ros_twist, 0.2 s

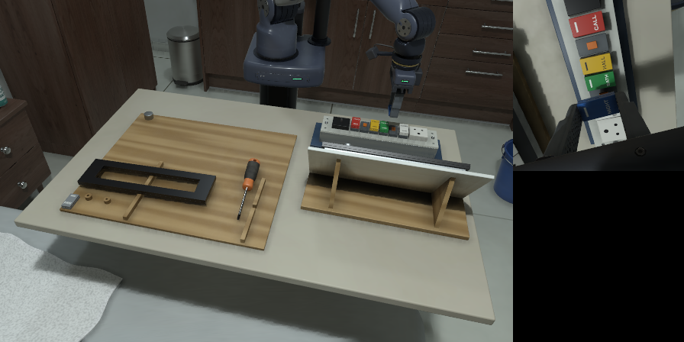R 487 358 133, 1 0 -100, -100 4 -1, 42. Base. Camera 1483 125 715, -76 -10 -64, -14 99 0

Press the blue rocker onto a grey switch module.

twist: {linear: {x: -0.018, y: 0.062, z: -0.072}, angular: {x: -0.03, y: 0.01, z: -0.20}}
gripper: {position: 0.033}
cmd_vel: {linear: {x: 0.000, y: 0.000}, angular: {z: 0.00}}
